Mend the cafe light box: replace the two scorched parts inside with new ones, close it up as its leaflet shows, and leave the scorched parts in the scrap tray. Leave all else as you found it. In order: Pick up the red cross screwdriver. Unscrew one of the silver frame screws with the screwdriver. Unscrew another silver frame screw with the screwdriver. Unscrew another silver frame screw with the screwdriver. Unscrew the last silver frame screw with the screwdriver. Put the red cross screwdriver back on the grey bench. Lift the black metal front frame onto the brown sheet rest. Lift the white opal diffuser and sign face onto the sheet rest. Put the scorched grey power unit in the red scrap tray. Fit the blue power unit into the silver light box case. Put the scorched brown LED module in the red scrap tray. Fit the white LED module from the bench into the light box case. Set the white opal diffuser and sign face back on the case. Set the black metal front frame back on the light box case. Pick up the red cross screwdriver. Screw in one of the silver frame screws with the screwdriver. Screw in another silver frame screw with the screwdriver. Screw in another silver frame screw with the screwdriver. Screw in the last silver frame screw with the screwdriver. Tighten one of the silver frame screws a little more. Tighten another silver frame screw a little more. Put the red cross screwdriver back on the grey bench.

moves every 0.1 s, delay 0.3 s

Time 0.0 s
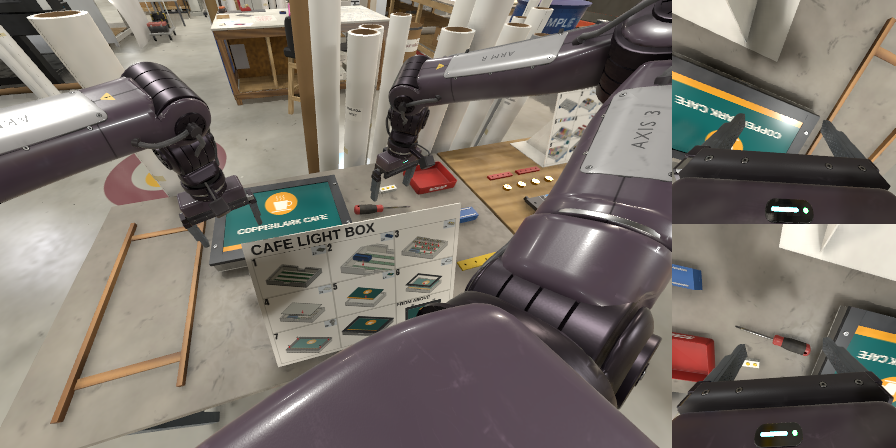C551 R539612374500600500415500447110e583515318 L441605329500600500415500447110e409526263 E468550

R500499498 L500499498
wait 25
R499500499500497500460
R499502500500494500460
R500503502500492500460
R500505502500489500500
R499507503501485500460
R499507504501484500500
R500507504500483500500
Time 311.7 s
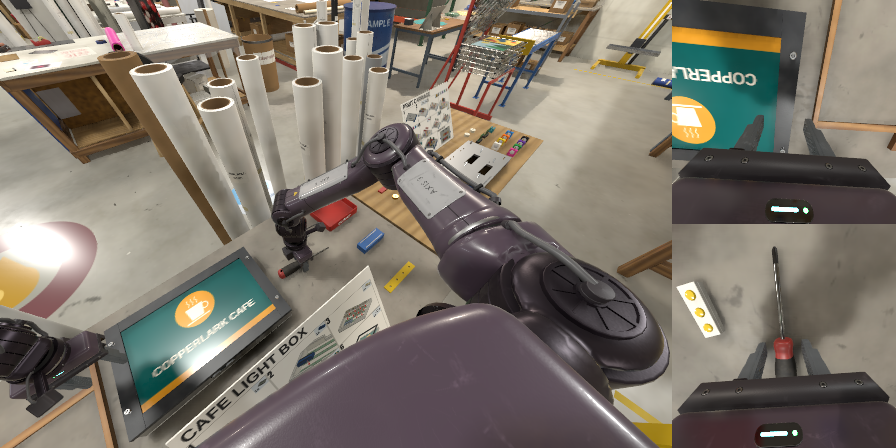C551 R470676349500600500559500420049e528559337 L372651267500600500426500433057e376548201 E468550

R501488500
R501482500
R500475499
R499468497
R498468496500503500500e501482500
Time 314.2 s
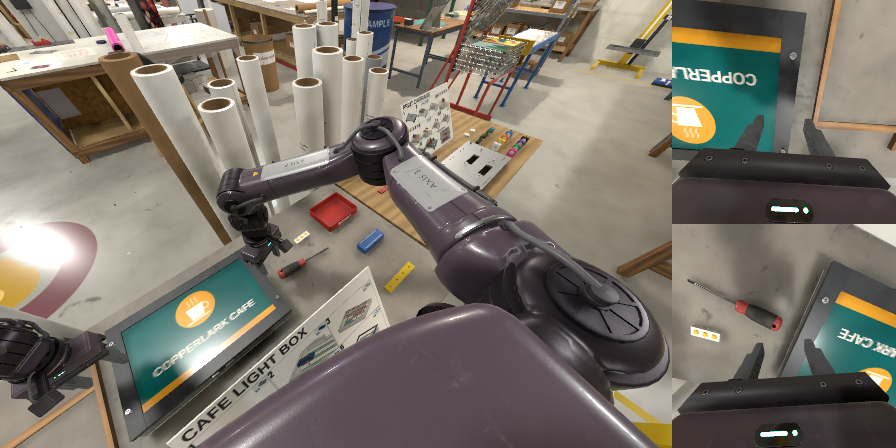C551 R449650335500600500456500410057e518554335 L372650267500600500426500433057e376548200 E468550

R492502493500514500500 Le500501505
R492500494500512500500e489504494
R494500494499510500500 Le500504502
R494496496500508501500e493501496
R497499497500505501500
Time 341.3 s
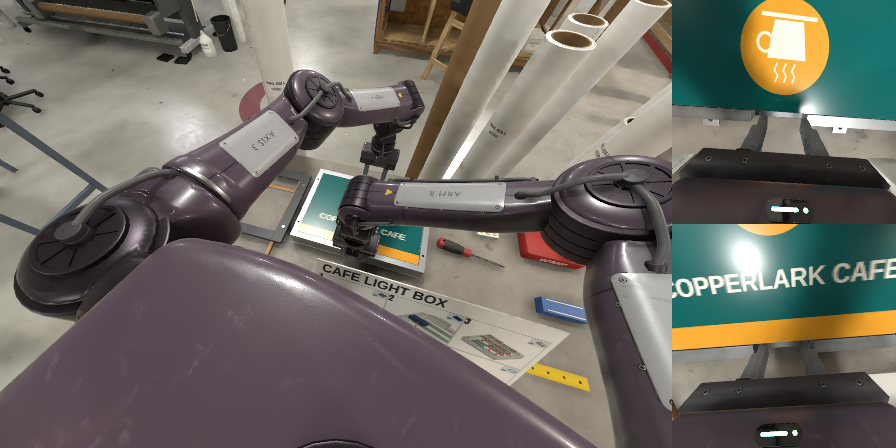C561 R513655314503599510596500470045e569549281 L531652380494600492405497530046e488556334 E532560

L502496495
L501495496
L500498497
L499499497
hold
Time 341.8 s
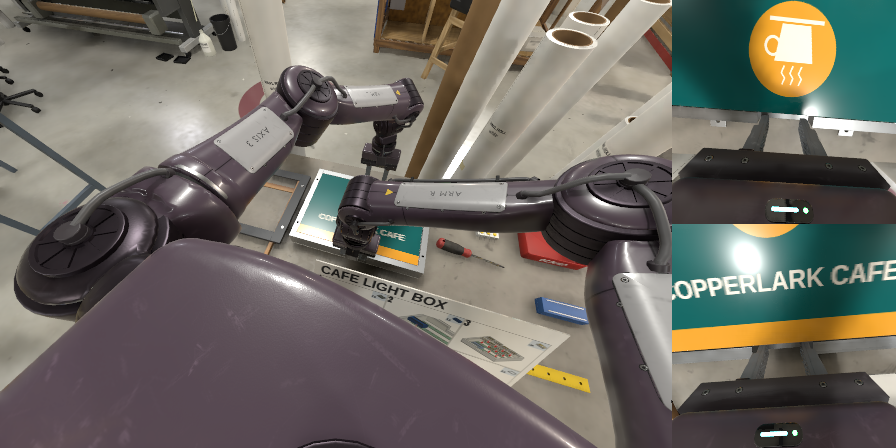C561 R512655313503599510596500470045e568549280 L533651378497599490405500530042e485555334 E532560

hold
hold
hold
hold
L500499497
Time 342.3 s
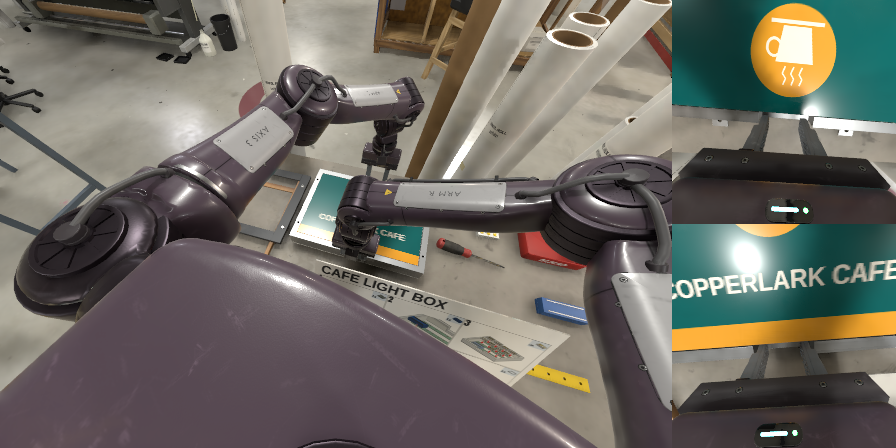C561 R512655314503599510596500470045e568549280 L533651378497599490405500530042e486556334 E532560

hold
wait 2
L498500497
L498501497
L498503498
L498504498
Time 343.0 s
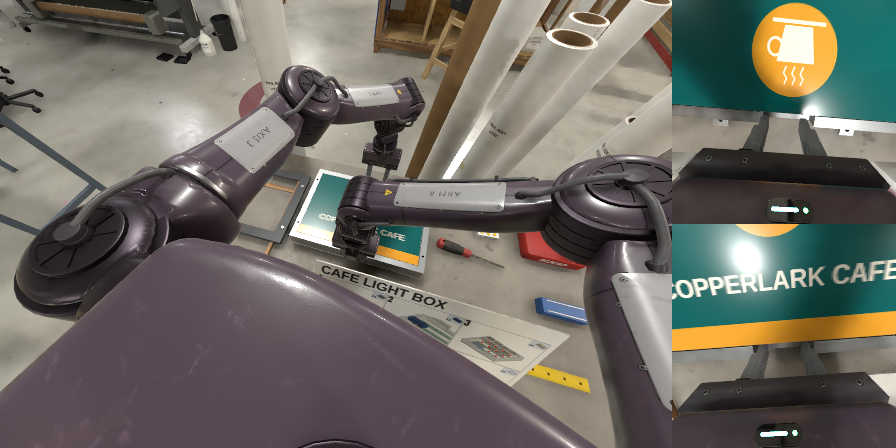C561 R512655314503599510596500470045e568549280 L533651378497599490405500530042e486556334 E532560

L498503497
L498503498
L498503498
L499503497
L499502497
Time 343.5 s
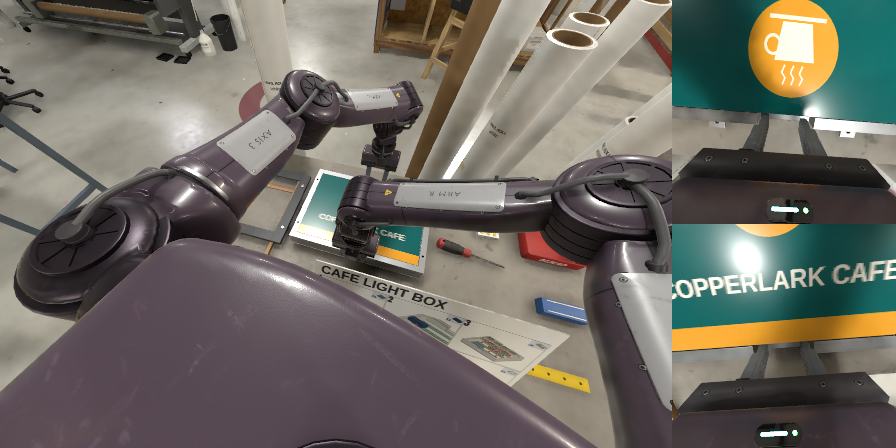C561 R512655314503599510596500470045e568549280 L533654378497599490405500530042e487557333 E532560

L499502496
hold
hold
hold
R501499499 L498499496
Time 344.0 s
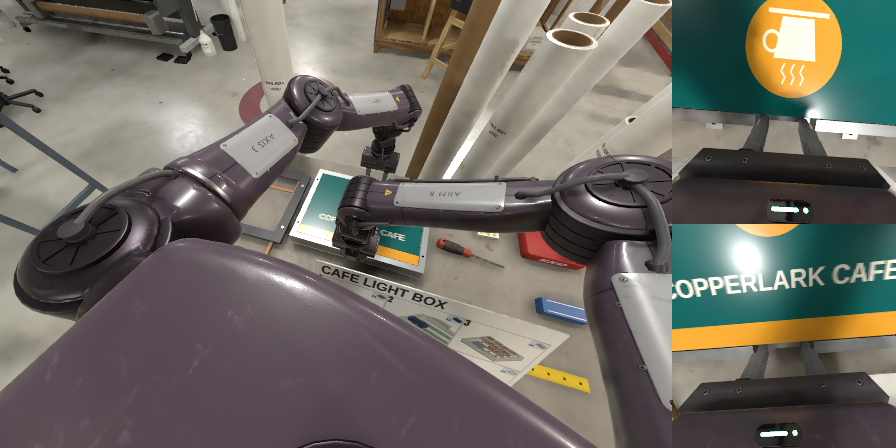C561 R512655314503599510596500470045e568549280 L533655378497599490405500530042e487559333 E532560

R501498499 L498499495
R501498500 L497499495
R500499501 L497499495
R500499501 L498499495
R500499501 L499499495
R501500501 L498499495
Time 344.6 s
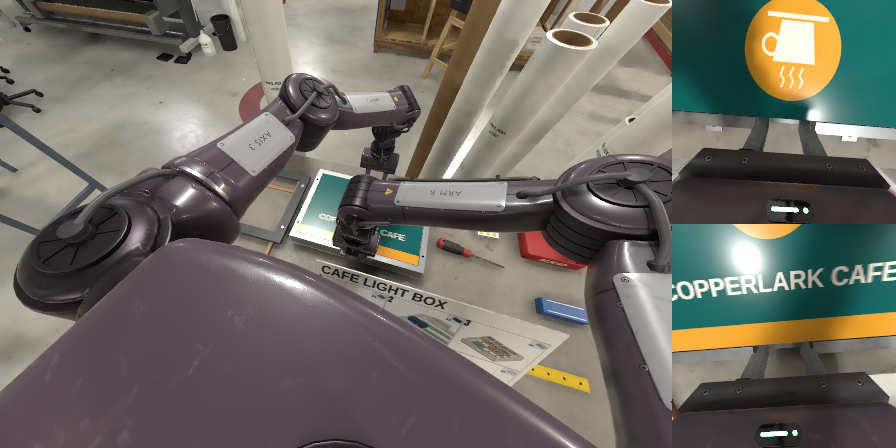C561 R513655314503599510596500470045e568549280 L532655377497599490405500530042e485558334 E532560

hold
R501500502
hold
hold
R501500502501500500500
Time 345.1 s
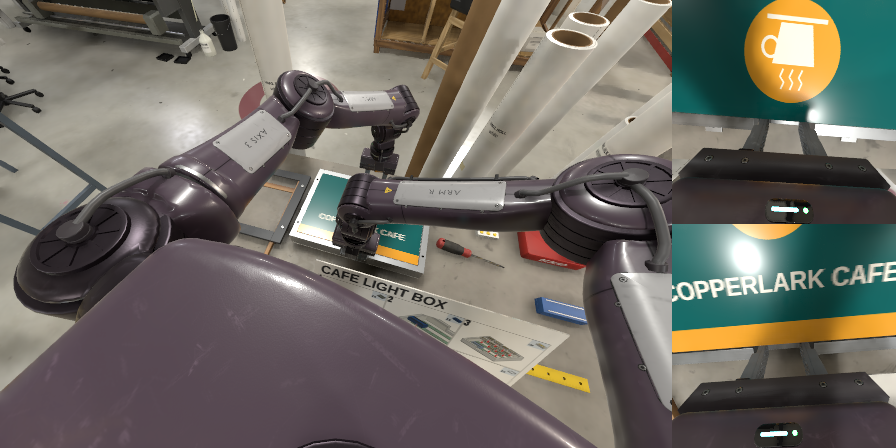C561 R512655314503600509595500470045e568549281 L532655377497600491405500530042e484558335 E532560

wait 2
R501498502 L498497495
R501492502e500493500 L498492495e505495498
R501485501e500486500 L498485494e505489497
R501484501 L499484494
R501491501 L499491494
L499497494
hold
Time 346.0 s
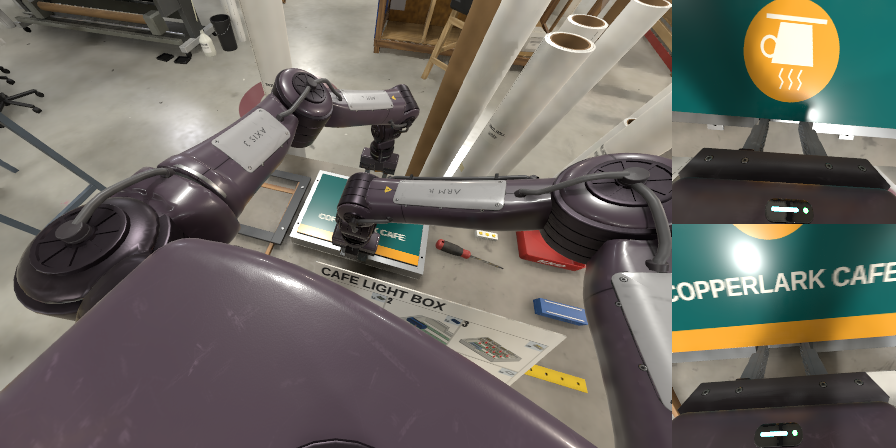C561 R512655314503600509595500470045e568549280 L532655377497600491405500530042e483557334 E532560

hold
hold
Re499497500 Le507500496
R502494501e499494500 L499494494e507497496
R502488501e500489500 L499488494e507492496
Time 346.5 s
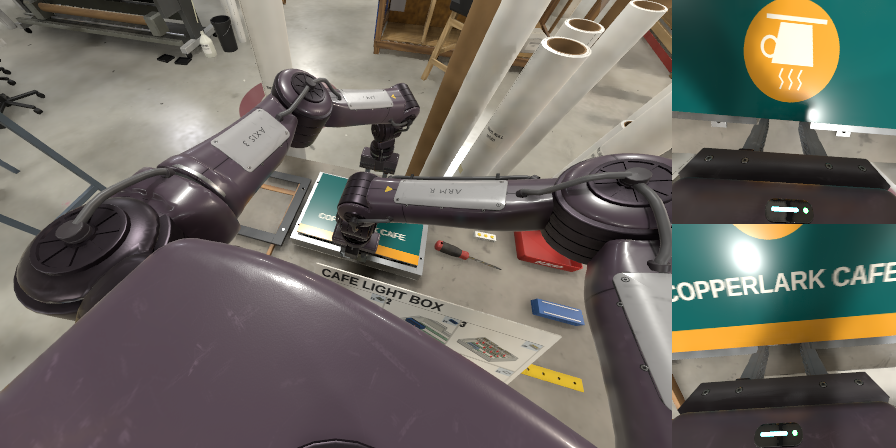C561 R512654314503600509595500470045e568549280 L532655377497600491405500530042e483557334 E532560

R501484501e500486500 L499484494e507489497
R501486501e500488500 L499486494e507491497
hold
hold
hold
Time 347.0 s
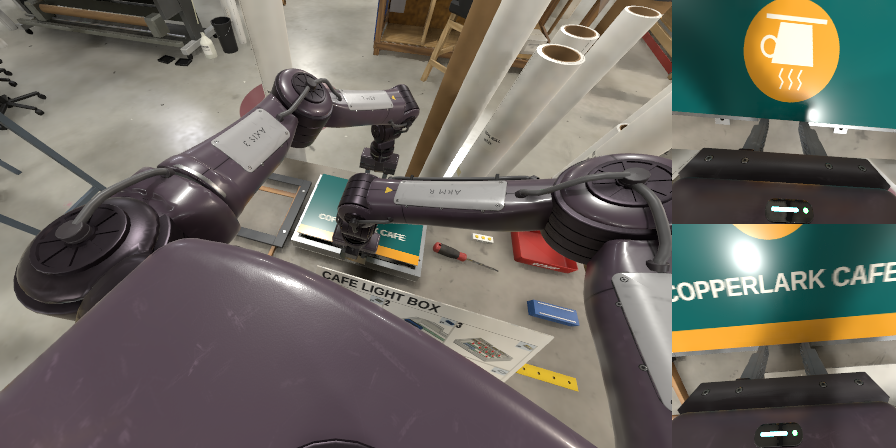C561 R512655314503600509595500470045e568548280 L532655377497600491405500530042e483556335 E532560

hold
hold
hold
B500501500
B498507500
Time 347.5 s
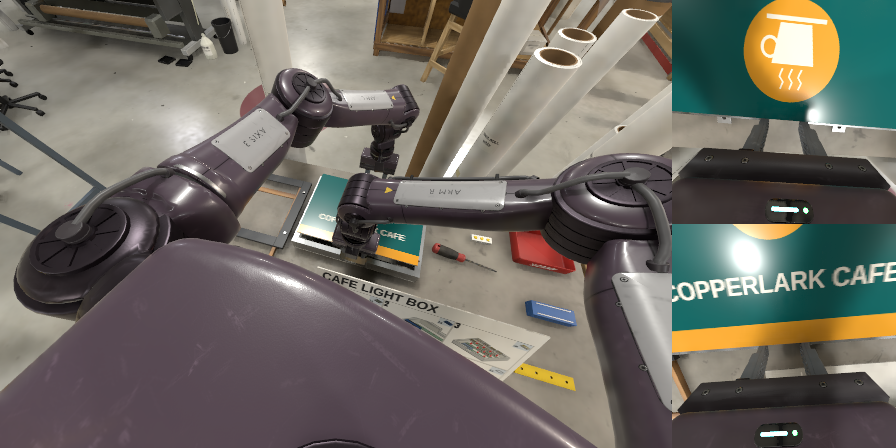C561 R512655314503600509595500470045e568549280 L532655377497600491405500530042e483557334 E532560

B496518500
B493530499
B490540500
B488547500
B488550500
B488550500
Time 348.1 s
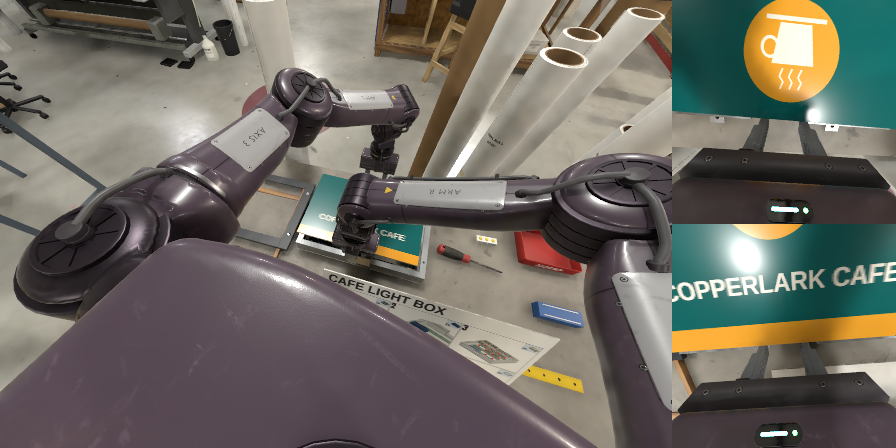C561 R511655314502600509595501470045e563549282 L531655377497600491405500530042e478557336 E532560

B488548500
B490542500
B492534500
B494524500
B497512500
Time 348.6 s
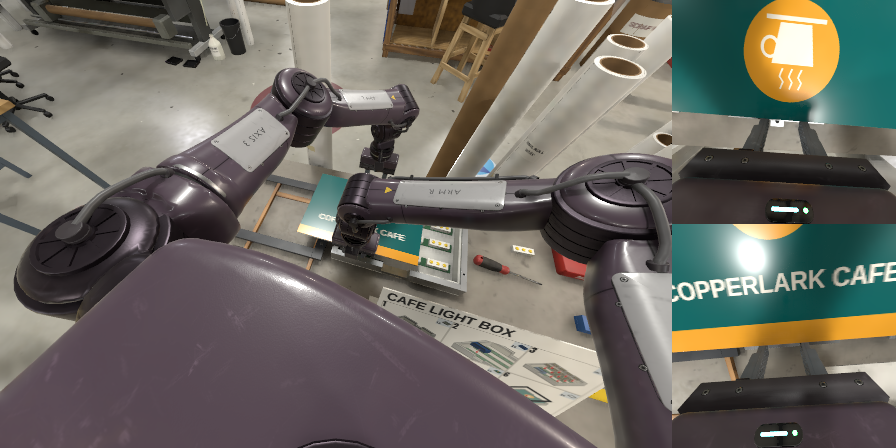C561 R513655314503600509595500470045e567549280 L532655376497600491405500530042e483557335 E532560

hold
B499499500
B497500500
B495501500
B494502500
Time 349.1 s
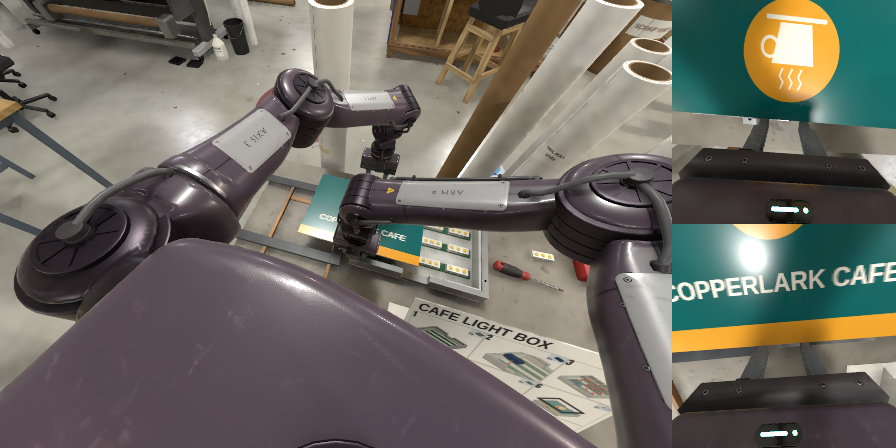C561 R513655313503600509595500470045e570549279 L533655376497600491405500530042e485557334 E532560

B493503500
B492503500
B491503500
B490503500
B490502500
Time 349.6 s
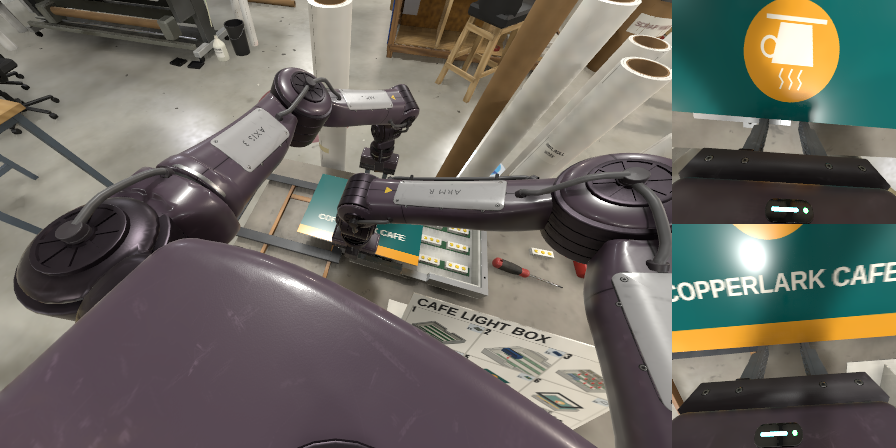C561 R512655314503600509595500470045e568549280 L532655377497600491405500530042e483557334 E532560

B491502500
B491503500
B491503500
B491502500
B492502500
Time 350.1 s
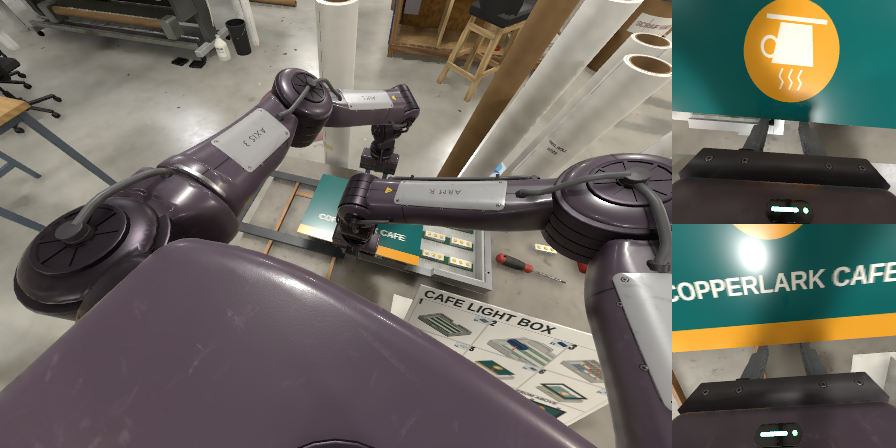C561 R512655314503600509595500470045e568549280 L532655377497600491405500530042e483557334 E532560

R502497501 B494502500
B495502500
B496501500
hold
hold
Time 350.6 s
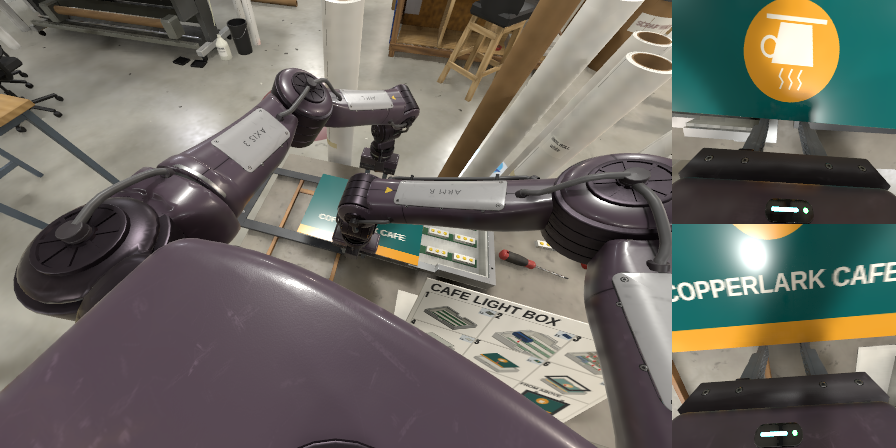C561 R513655314503600509595500470045e568549280 L532655377497600491405500530042e484557335 E532560

B499500500
B497501500
B496501500
B495501500
B493502500
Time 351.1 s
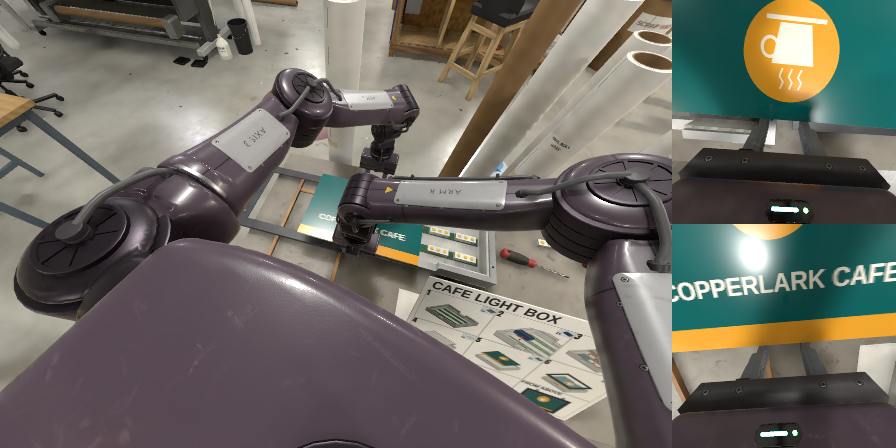C561 R512655314503600509595500470045e568549280 L532655377497600491405500530042e483557334 E532560

B492503500
B492503500
B491502500
B490502500
B490503500
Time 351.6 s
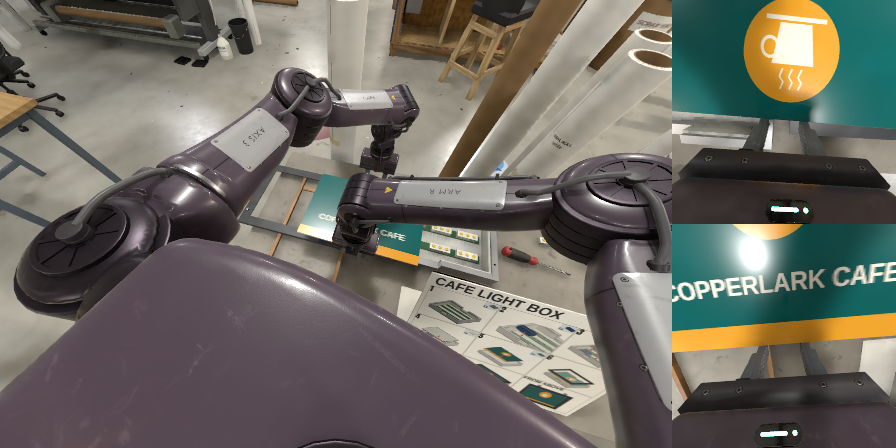C561 R512655314503600509595500470045e568549280 L532655377497600491405500530042e483557334 E532560

B490503499
B491502500
B492502500
B492502500
B493502500
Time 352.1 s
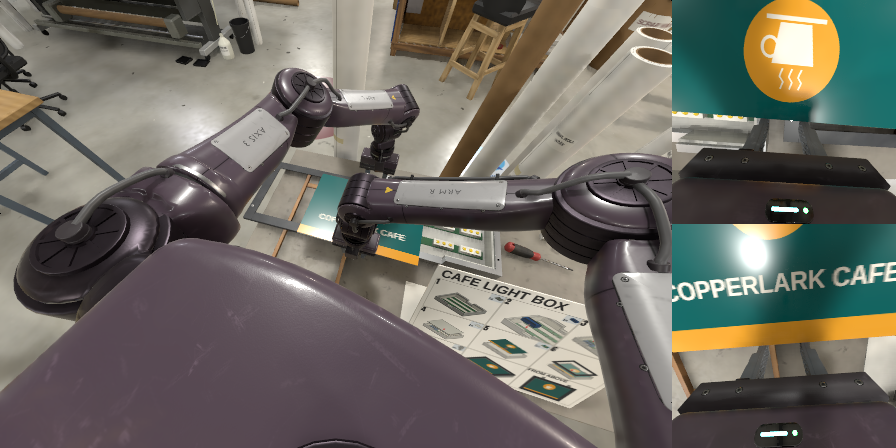C561 R512655314503600509595500470045e568549280 L532655377497600491405500530042e483557334 E532560

B494502500
B496502500
B497501500
hold
hold
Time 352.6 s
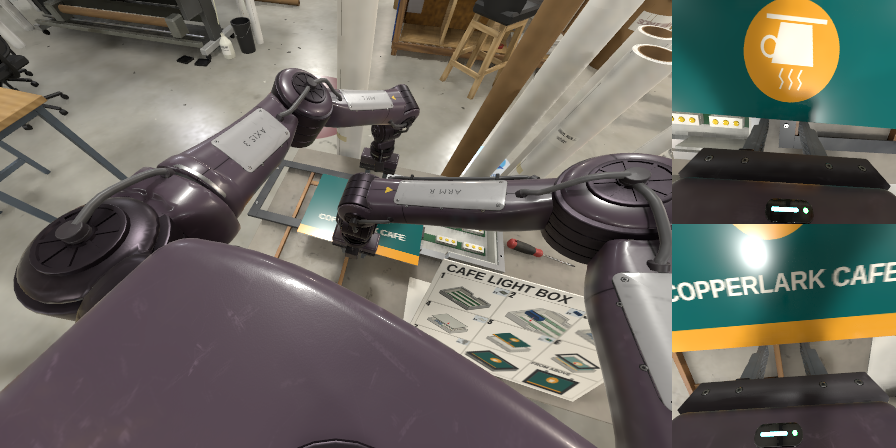C561 R512655314503600509595500470045e568549280 L532655377497600491405500530042e484557335 E532560

B498500500
B496501500
B495501500
B494502500
B493502500
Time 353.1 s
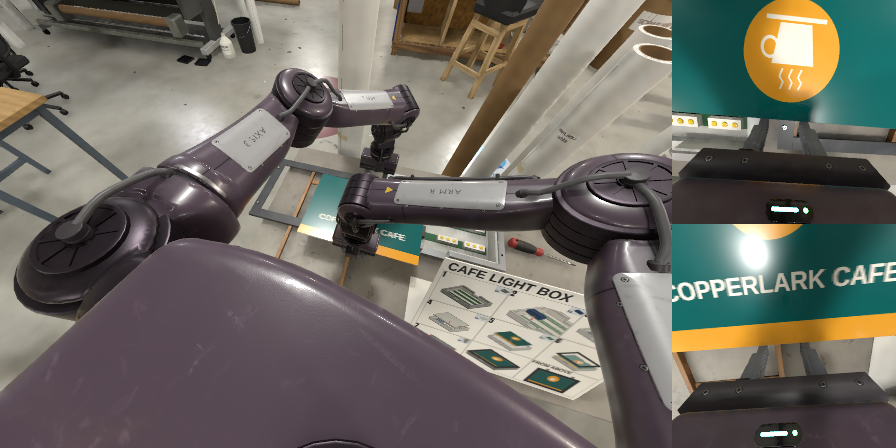C561 R512655314503600509595500470045e568549279 L532655376497600491405500530042e483557334 E532560

B492502500
B491503500
L499498494 B491503500
B490503500
B490502500
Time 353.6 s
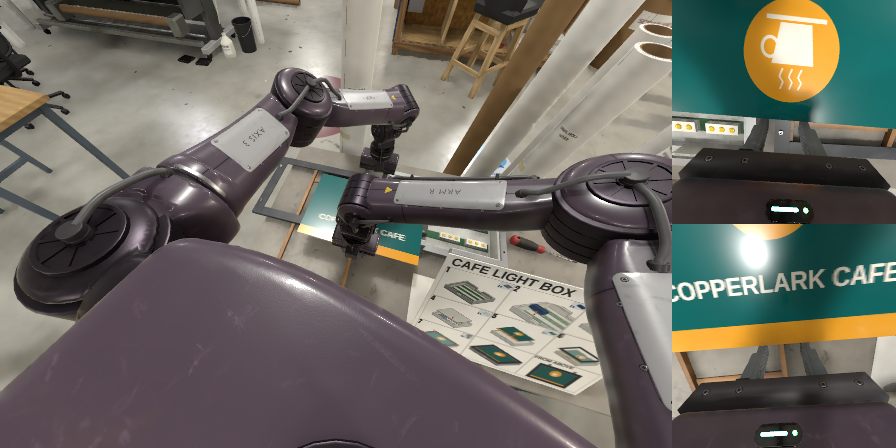C561 R512655314503600509595500470045e568549280 L532655377497600491405500530042e483557334 E532560

B490502500
B491503500
B492503500
B493502500
B494501500
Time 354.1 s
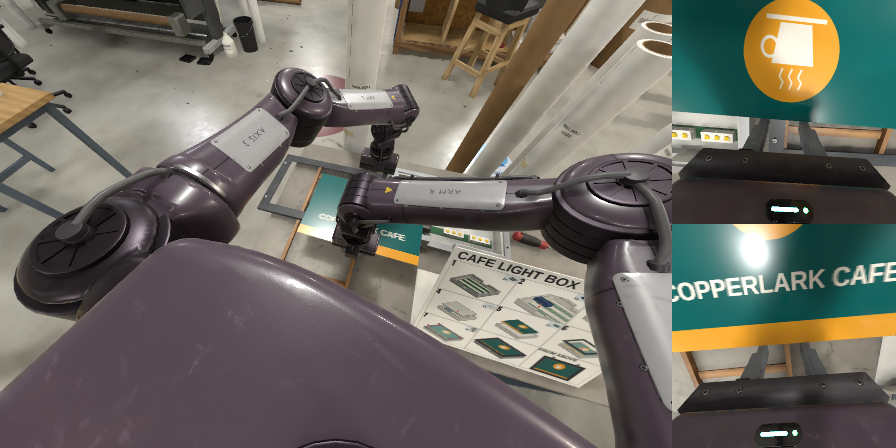C561 R512655314503600509595500470045e568549280 L532655377497600491405500530042e483557334 E532560

B495501500
B497501500
B498501500
hold
B499500500
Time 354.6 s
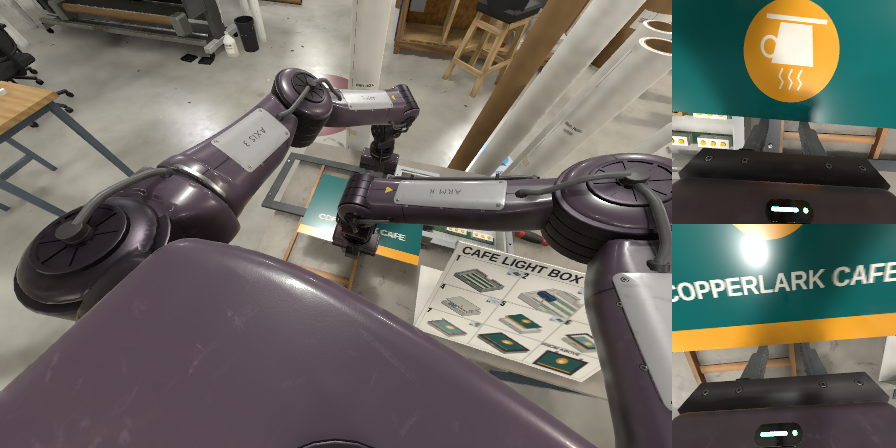C561 R512655314503600509595500470045e568549280 L532655377497600491405500530042e483557335 E532560

B498501500
B496501500
B494501500
B493502500
B492503500
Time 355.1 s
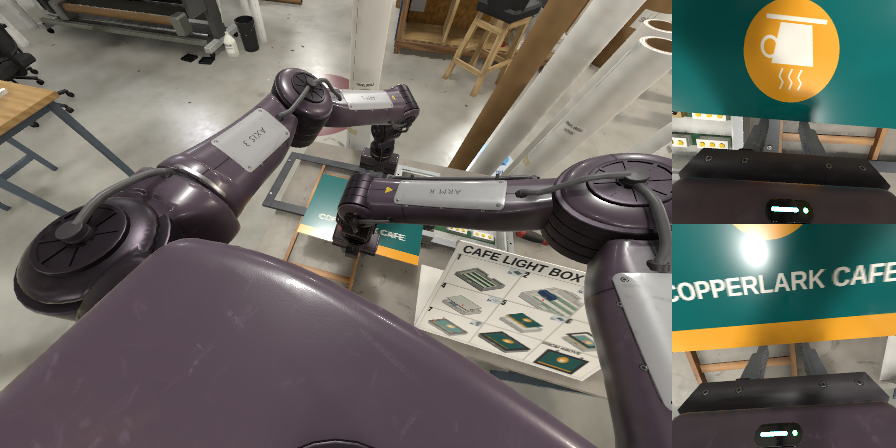C561 R512655314503600509595500470045e568549280 L532655376497600491405500530042e483557334 E532560

B491503500
B490502500
B490502500
B491503500
B491503500
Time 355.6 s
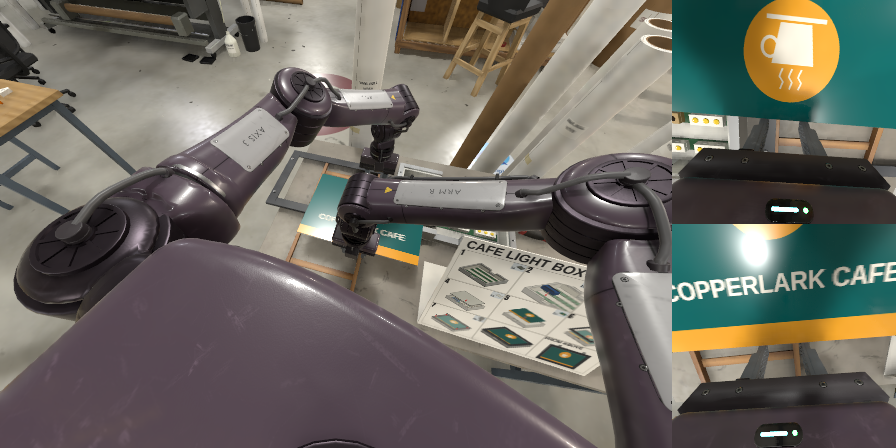C561 R512655314503600509595500470045e568549280 L532655377497600491405500530042e483557334 E532560

B491502500
B491502500
B492502500
B493502499
B495502500
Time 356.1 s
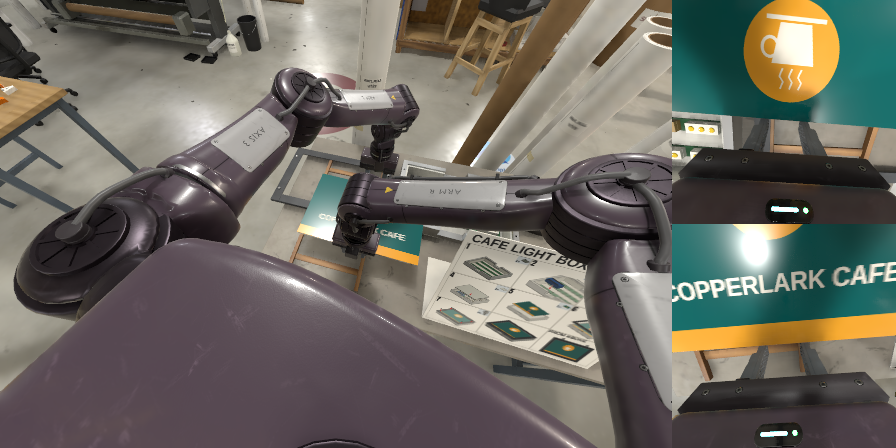C561 R512655314503600509595500470045e568549280 L532655377497600491405500530042e483557334 E532560

B496501500
hold
hold
B499501500
B498501500
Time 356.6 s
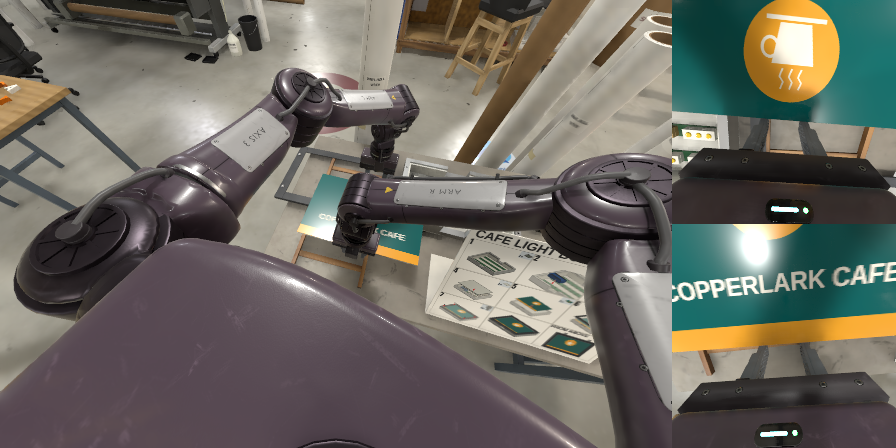C561 R513655314503600509595500470045e569549280 L532655377497600491405500530042e484557335 E532560

B496501500
B495501500
B494502500
B492502500
B491502500
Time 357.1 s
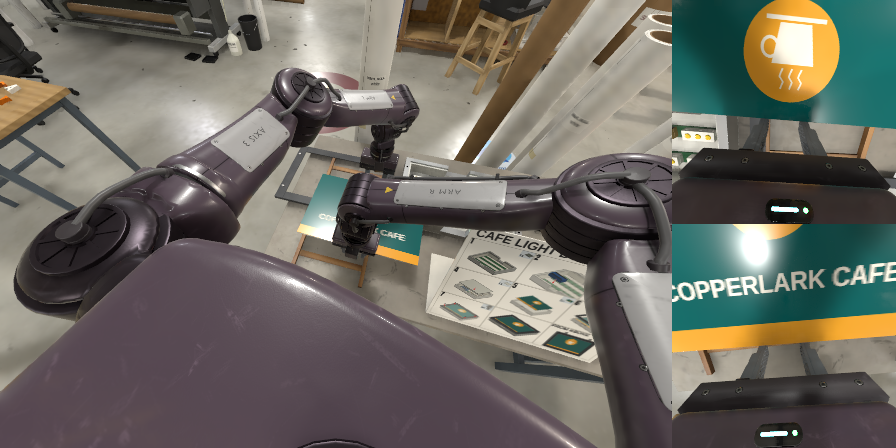C561 R512655314503600509595500470045e568549280 L532655377497600491405500530042e483557334 E532560

B491503500
B491503500
B490503500
B490502500
B491502500
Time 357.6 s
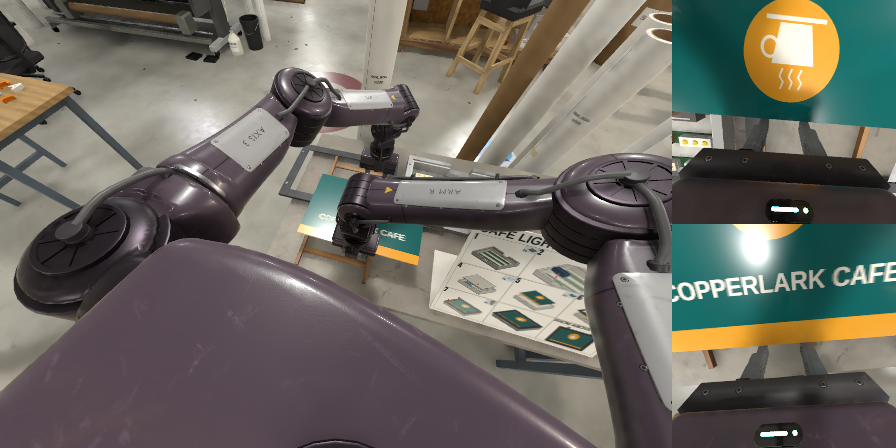C561 R512655314503600509595500470045e568549280 L532655377497600491405500530042e483557334 E532560

B491502500
B492503500
B493502500
B494502500
B495501500
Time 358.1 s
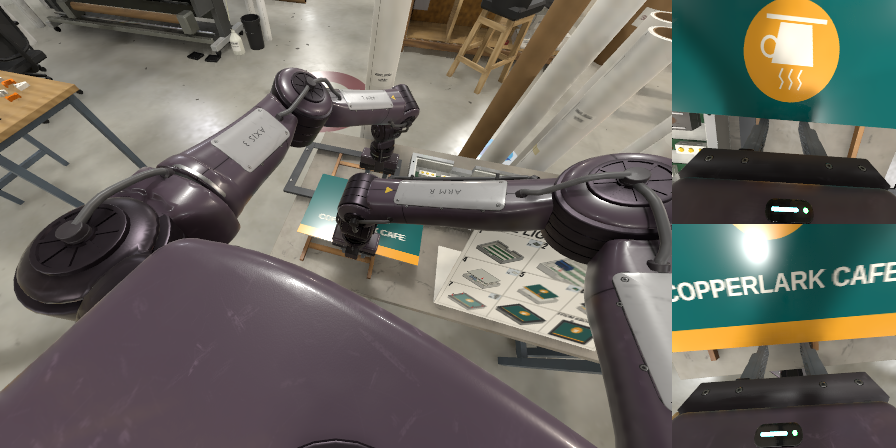C561 R512655314503600509595500470045e568549280 L532655377497600491405500530042e483557335 E532560

B497501500
hold
hold
B499500500
B497501500
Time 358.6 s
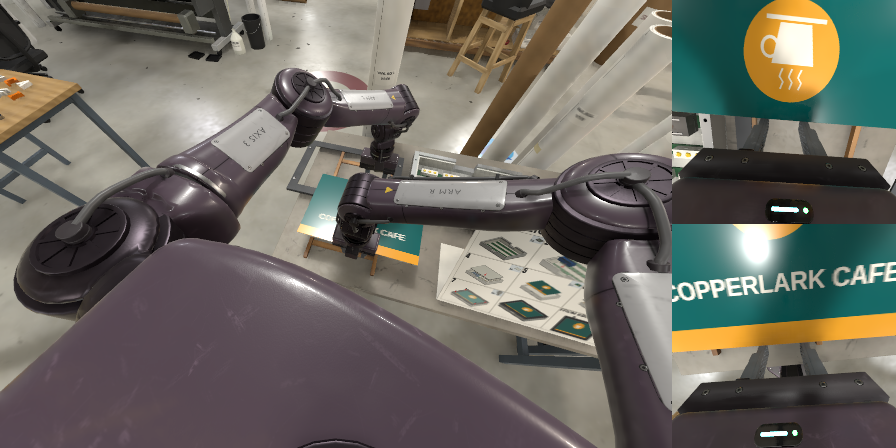C561 R513655314503600509595500470045e568549280 L532655377497600491405500530042e484557335 E532560

B495502500
B494502500
B493502500
B492502500
B491502500
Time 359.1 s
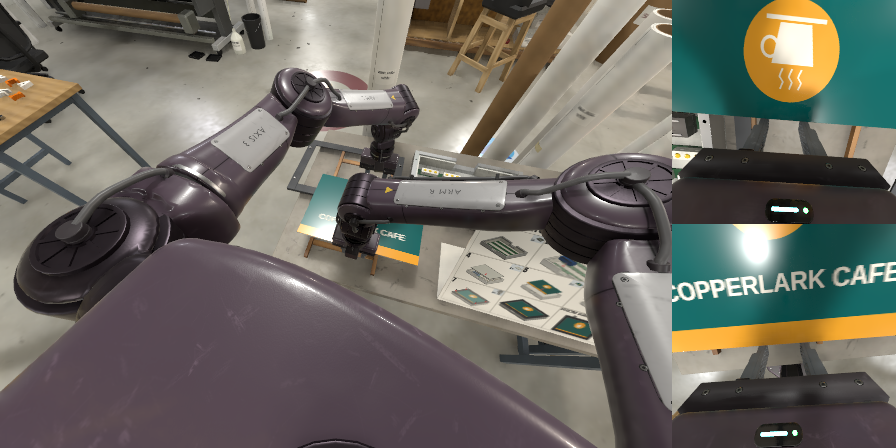C561 R512655314503600509595500470045e567549280 L532655376497600491405500530042e482557334 E532560

B490502500
B490503500
B490503500
B491503500
B491502500
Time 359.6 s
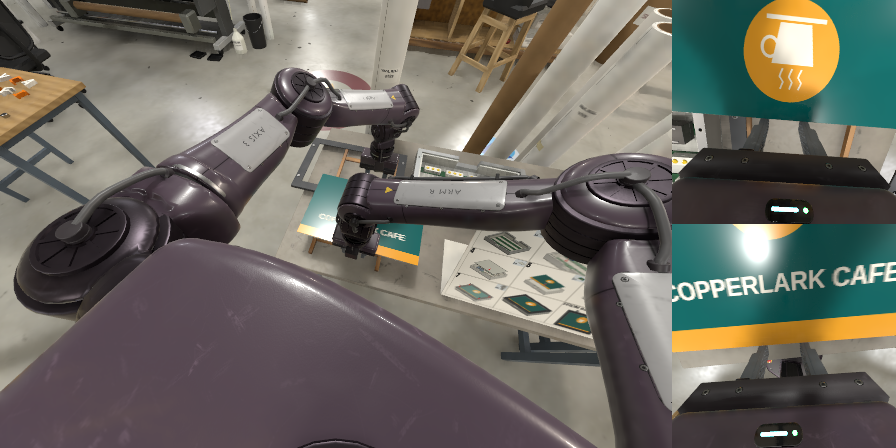C561 R512655314503600509595500470045e568549280 L532655377497600491405500530042e483557334 E532560

B492502500
B492502500
B494502499
B495502500
B496501500
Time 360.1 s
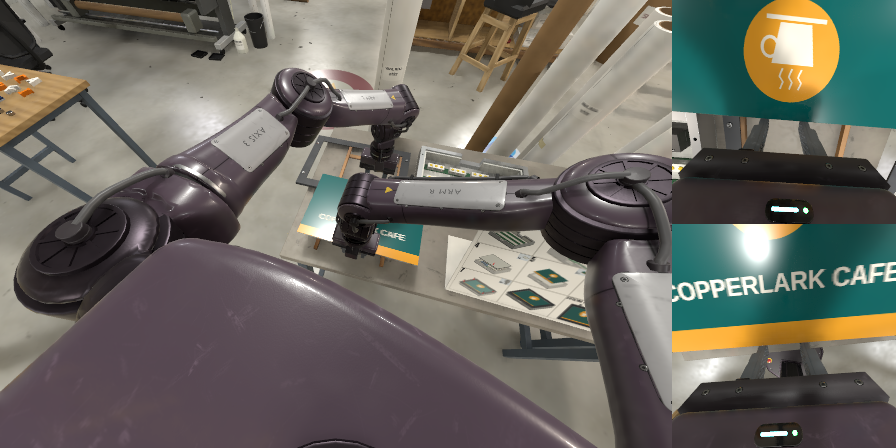C561 R512655314503600509595500470045e568549280 L532655377497600491405500530042e483557335 E532560

hold
hold
B499501500
B497501500
B494501500
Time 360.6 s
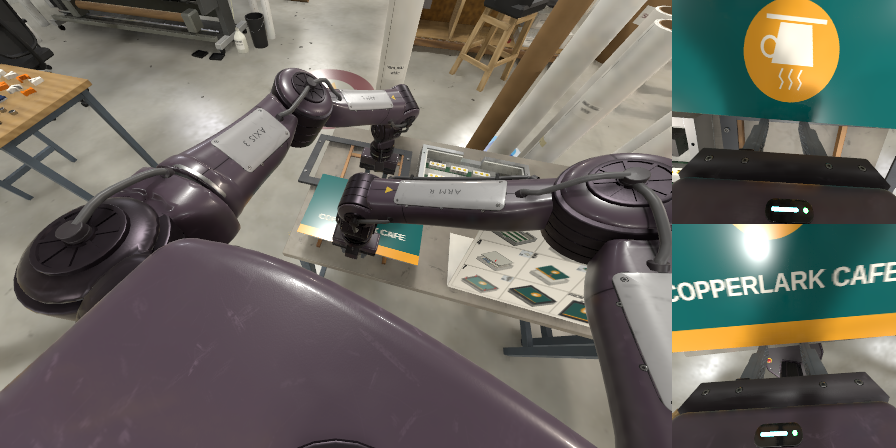C561 R513655314503600509595500470045e569549280 L532655377497600491405500530042e484557335 E532560

B493502500
B492503500
B491503500
B490502500
B491502500
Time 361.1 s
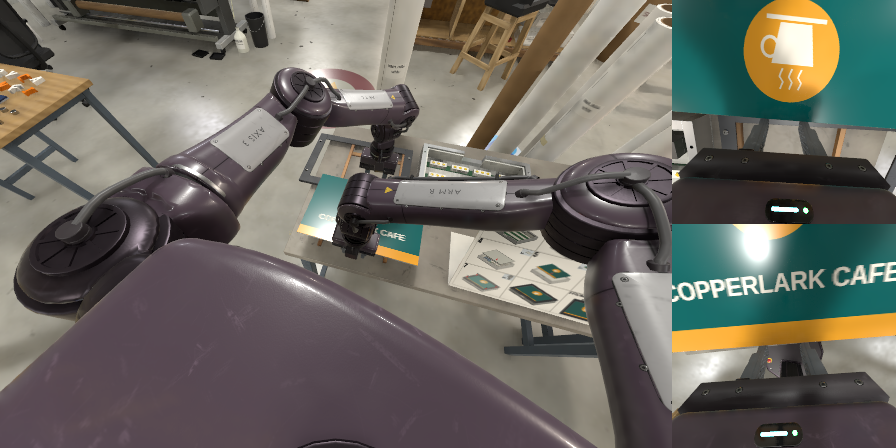C561 R512655314503600509595500470045e568549280 L532655377497600491405500530042e482557334 E532560

B492502500
B493502500
B495502500
B497501500
hold
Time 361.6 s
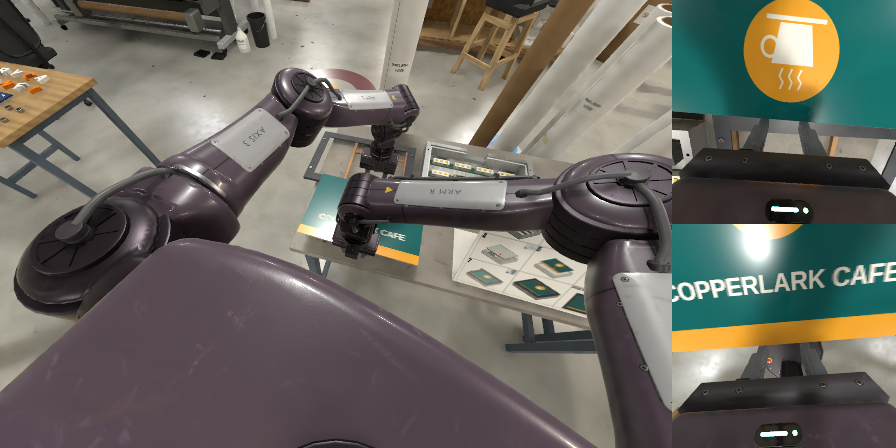C561 R512655314503600509595500470045e568549280 L532655377497600491405500530042e483557335 E532560

hold
hold
hold
hold
hold
